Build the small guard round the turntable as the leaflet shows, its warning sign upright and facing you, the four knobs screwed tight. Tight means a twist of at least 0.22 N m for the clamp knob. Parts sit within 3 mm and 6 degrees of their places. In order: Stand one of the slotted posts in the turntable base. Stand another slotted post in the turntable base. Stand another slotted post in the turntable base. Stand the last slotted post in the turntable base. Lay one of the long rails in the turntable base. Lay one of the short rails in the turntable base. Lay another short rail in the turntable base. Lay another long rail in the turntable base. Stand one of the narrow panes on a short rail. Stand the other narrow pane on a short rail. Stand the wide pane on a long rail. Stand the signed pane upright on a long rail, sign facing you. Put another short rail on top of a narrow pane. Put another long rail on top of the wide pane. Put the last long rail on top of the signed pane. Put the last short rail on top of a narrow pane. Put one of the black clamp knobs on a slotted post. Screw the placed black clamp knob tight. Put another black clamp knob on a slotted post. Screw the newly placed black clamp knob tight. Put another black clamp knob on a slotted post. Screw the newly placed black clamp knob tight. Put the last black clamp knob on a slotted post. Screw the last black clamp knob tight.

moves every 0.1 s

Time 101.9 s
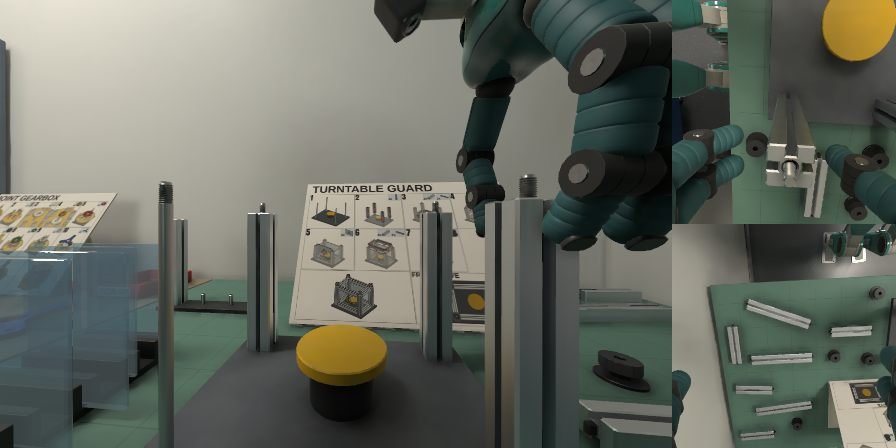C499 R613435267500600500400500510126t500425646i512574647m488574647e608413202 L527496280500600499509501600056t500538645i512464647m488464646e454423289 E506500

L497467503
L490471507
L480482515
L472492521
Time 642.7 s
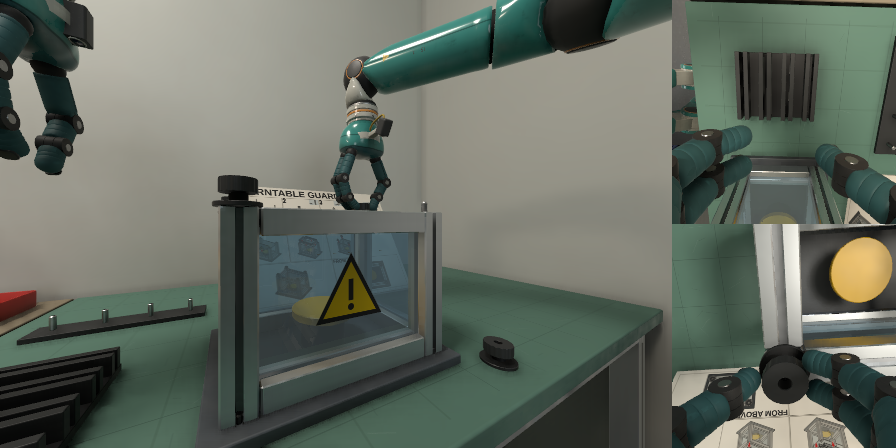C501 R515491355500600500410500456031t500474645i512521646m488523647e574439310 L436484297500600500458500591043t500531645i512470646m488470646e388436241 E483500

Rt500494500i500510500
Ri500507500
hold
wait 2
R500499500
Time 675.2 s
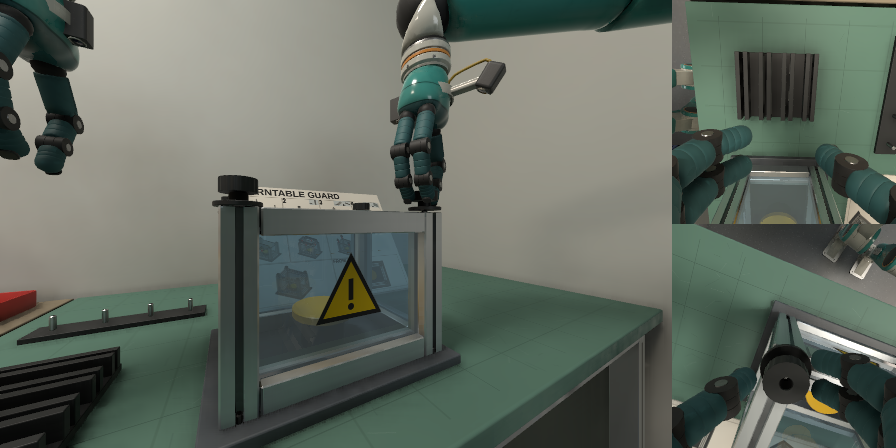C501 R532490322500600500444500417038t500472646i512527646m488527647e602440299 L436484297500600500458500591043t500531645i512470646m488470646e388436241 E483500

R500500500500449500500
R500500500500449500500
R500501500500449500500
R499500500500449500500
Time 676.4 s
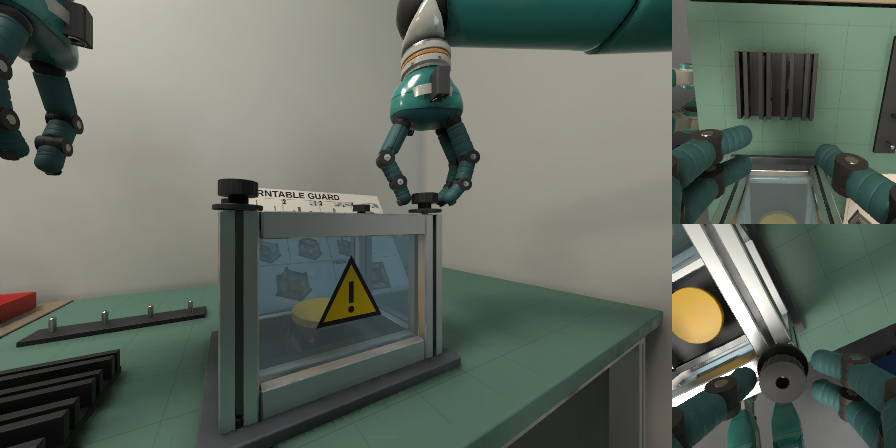C501 R532491322500600500599500514038t500472646i512527646m488527647e602447302 L437485297500600500458500591043t500531645i512470646m488470646e388436241 E483500

R500502500500449500500
R500499500500449500500
R501499500500449500500e500503501
R500500500500449500500e500503501
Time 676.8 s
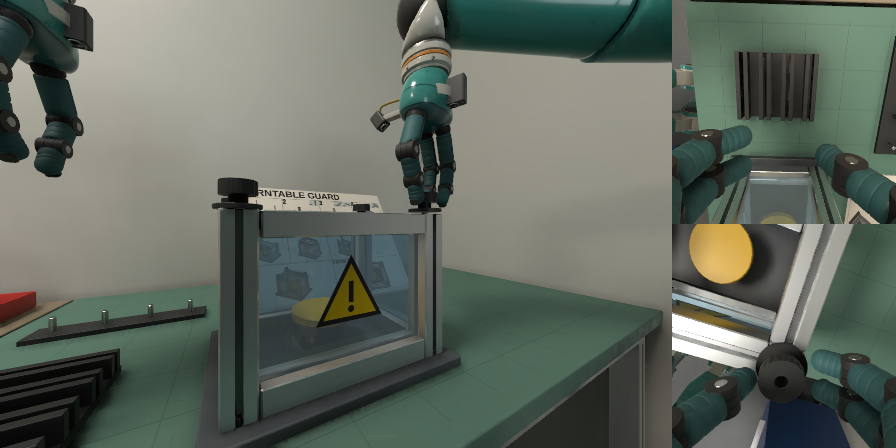C501 R532491322500600500561500579038t500472646i512527646m488527647e602450303 L436485297500600500458500591043t500531645i512470646m488470646e388436241 E483500

R500500500500449500500e498503502
R500500500500449500500e499505502
R500500500500449500500e499504502
R500501499500449499500e499506503
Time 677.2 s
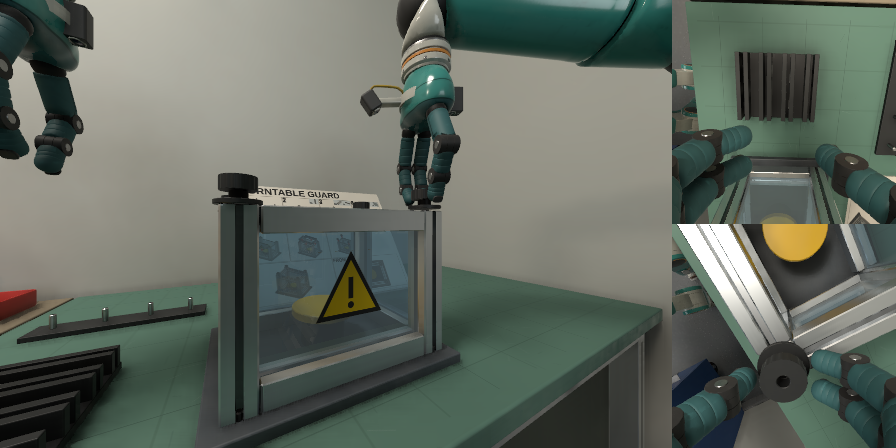C501 R532490322500600500488500599038t500472646i512527646m488527647e602451304 L436484297500600500458500591043t500531645i512470646m488470646e388436241 E483500

R500498500500449500500e499504502
R500502500499450500500e498506503
R500500500500458500500
R500499500500468500500
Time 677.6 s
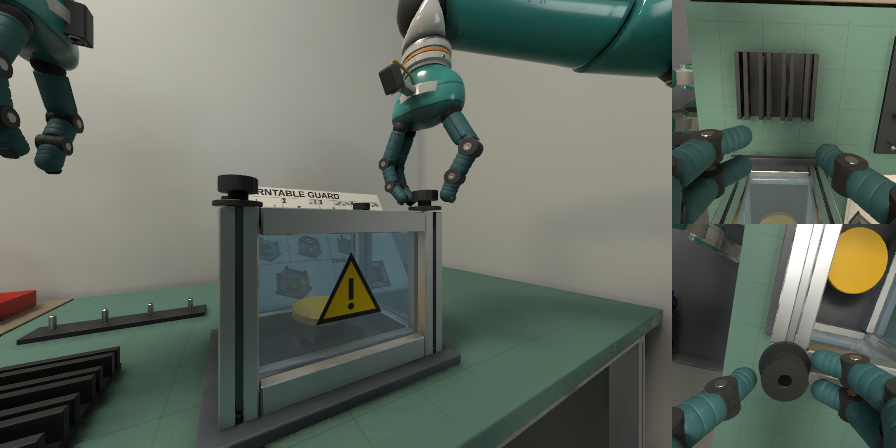C501 R532490322500600500429500570038t500472646i512527646m488527647e601453305 L436484297500600500458500591043t500531645i512470646m488470646e388436241 E483500

R500500500500482500500
R499501500500494500500
hold
R500500500
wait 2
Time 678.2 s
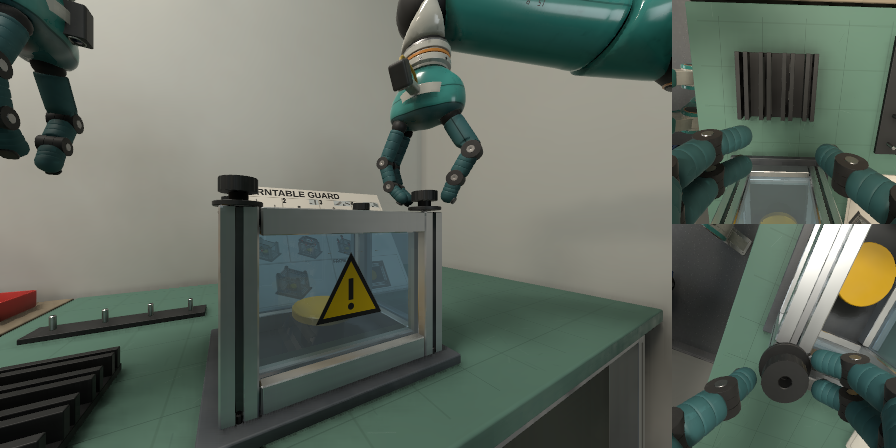C501 R532490322500600500422500562038t500472646i512527646m488527647e601454306 L436484297500600500458500591043t500531645i512470646m488470646e388436241 E483500

Rt500506500i500496500m500495500
hold
Rt500506500i500496500m500495500
Rt500506500i500496500m500495500
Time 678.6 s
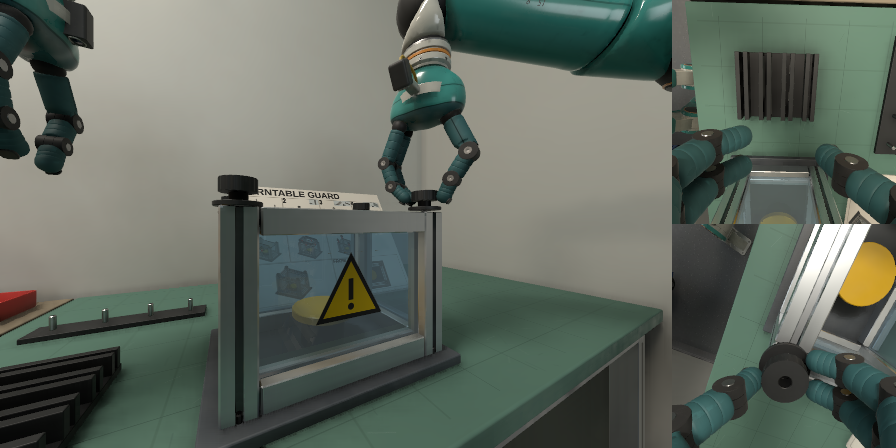C501 R532490322500600500422500562028t500477646i512523646m488522647e601454306 L436484297500600500458500591043t500531645i512470646m488470646e388436241 E483500

Rt500501499i500496500m500495500
Rt500500499i500496500m500495500
Rt500503499i500500501m500499500
Rt500508498i500498499m500497499
Rt500513496i500495498m500495497
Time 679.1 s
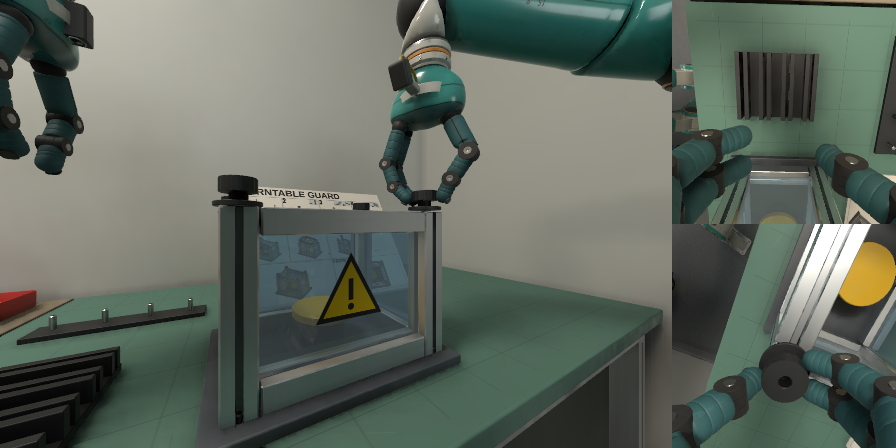C501 R532490322500600500422500562025t500479646i512521647m488519647e601454306 L436484297500600500458500591043t500531645i512470646m488470646e388436241 E483500

Rt500514495i500492497m500492497
Rt500513496
Rt500512496
R499499500500503500500
R500499500500512500500
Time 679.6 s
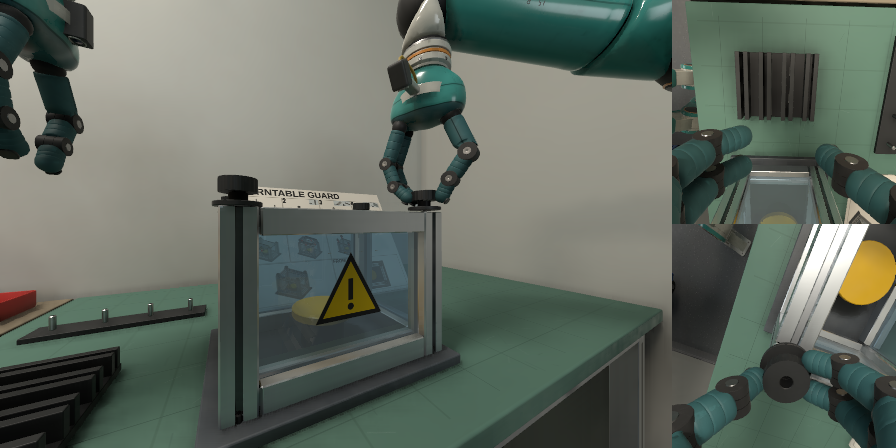C501 R532490322500600500424500566023t500480645i512520646m488519646e601454306 L436484297500600500458500591043t500531645i512470646m488470646e388436241 E483500

R500500500500524500500i500493498
R500500501500537500500
R500499501500545500500e501493497
R500500501500547500500e501492497
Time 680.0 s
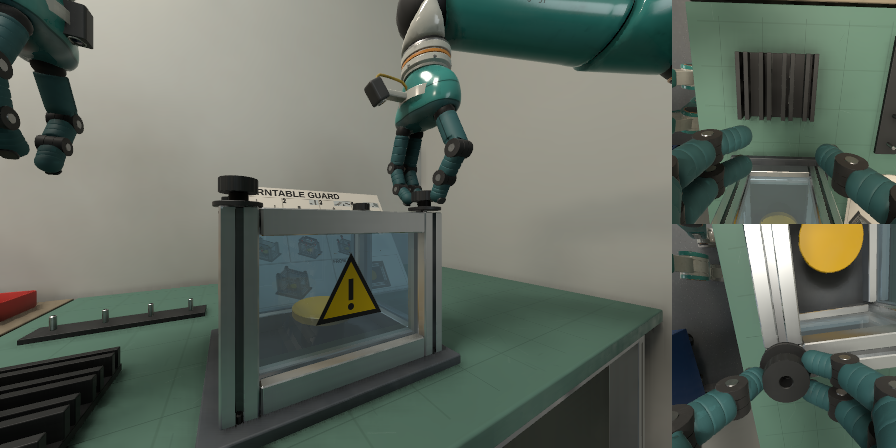C501 R532490322500600500472500596023t500480645i512520646m488519646e601453305 L436484297500600500458500591043t500531645i512470646m488470646e388436241 E483500

R500500501500548500500e501493497
R500500501500548500500
R500499502501548500500
R500499502501548500500
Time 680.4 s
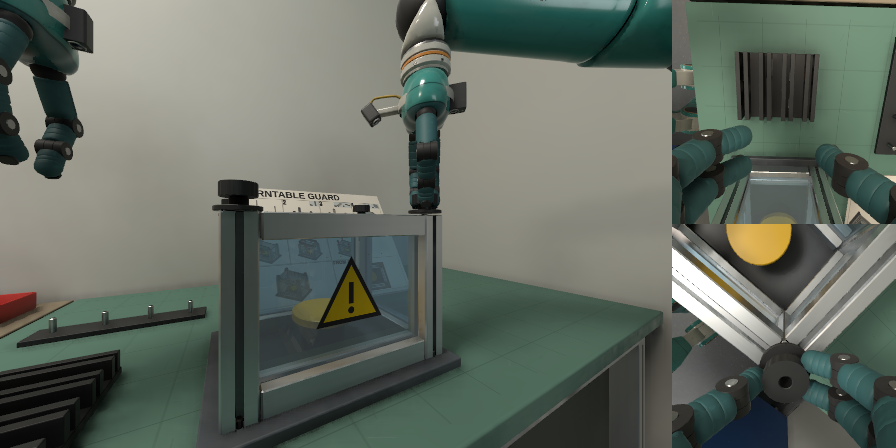C500 R529490321500600500542500591023t500479646i512520646m488519646e599450303 L434484297500600500458500591043t500531645i512470646m488470646e385435241 E483500

R501499502500548500500
R501499502500548500500e500493497
R501499502500548500500e501492496
R501499501501548500500e501494497
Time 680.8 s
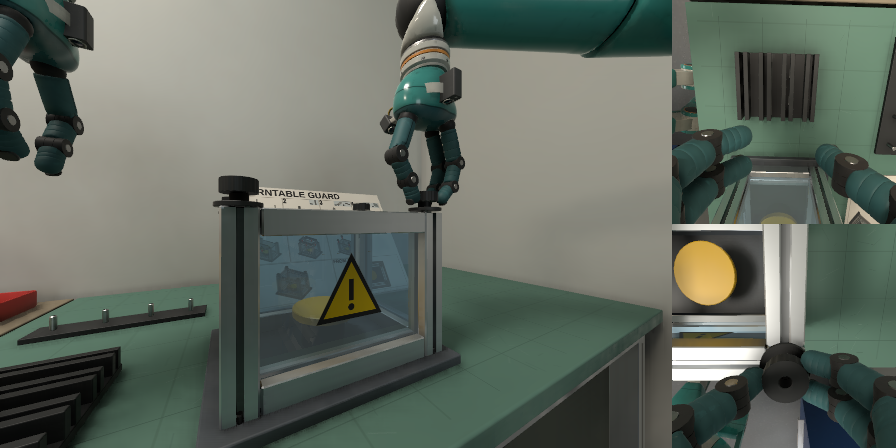C501 R532490322500600500591501541023t500479646i512520646m488519646e602448303 L436484297500600500458500591043t500531645i512470646m488470646e388436241 E483500

R502499501501548500500e501495497
R502500501500548500500e501495497
R502500501500548500500e500496498
R502499501500548499500e500495498
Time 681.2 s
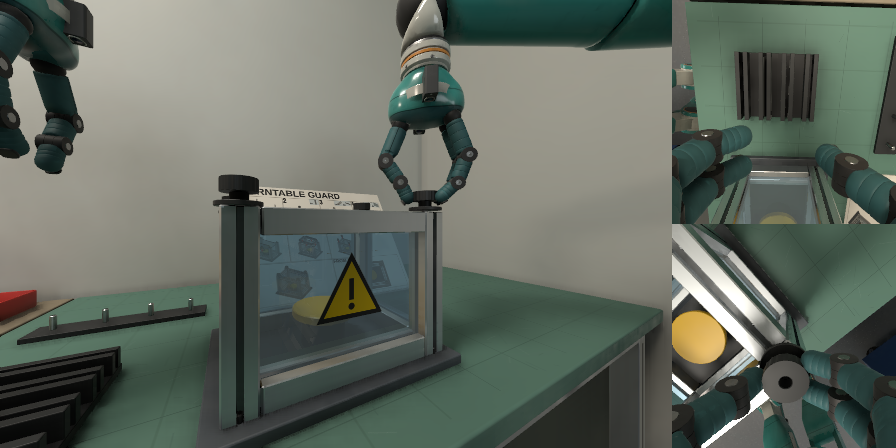C501 R532490322500600500595501470023t500479646i512520646m488519646e602446302 L436484297500600500458500591043t500531645i512470646m488470646e388436241 E483500

R502500501500548499500e500495498
R502500501500548500500e501495497
R502499500500548500500
R502499500500548500500
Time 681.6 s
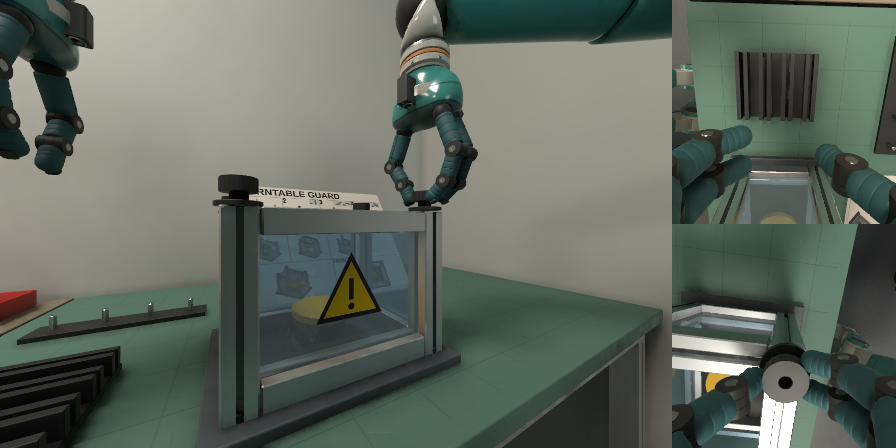C501 R532490322500600500552500415023t500479646i512520646m488519646e602444301 L436484297500600500458500591043t500531645i512470646m488470646e388436241 E483500

R502499500500547500500
R502499500500547500500
R502499500500548499500e500493497
R501499499500548499500
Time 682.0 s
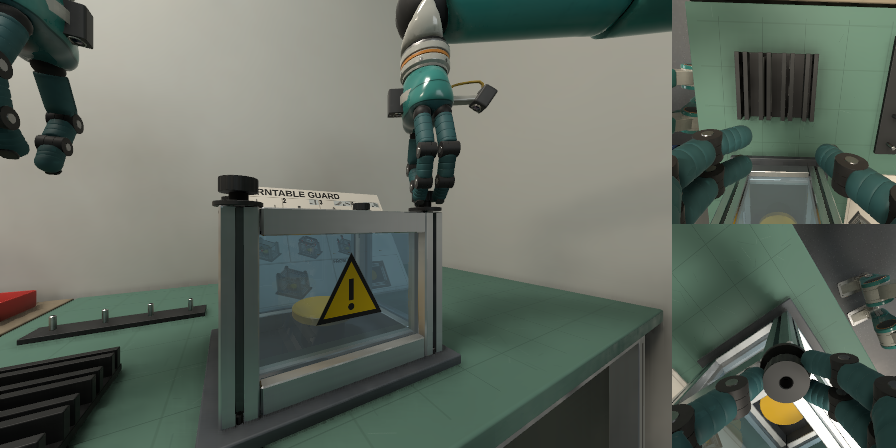C501 R532490322500600501492501400023t500480646i512520646m488519646e602442300 L436484297500600500458500591043t500531645i512470646m488470646e388436241 E483500

R501499499500548500500
R501499499500548500500
R501499499500548500500
R500499499500548500500e500494497
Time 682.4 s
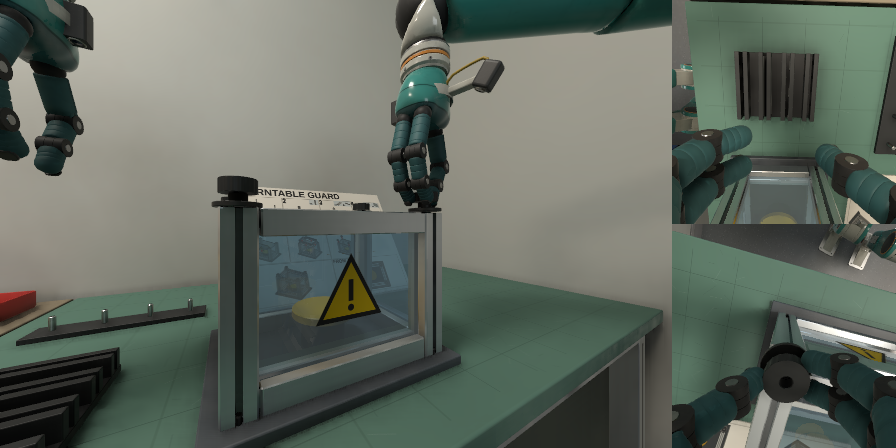C501 R532491322501600500422501437023t500480646i512520646m488519646e602441299 L436485297500600500458501591043t500531645i512470646m488470646e388436241 E483500

R500499499500544500500e500493496
R500499500500534500500
R500499500500523500500
R500499500500511500500
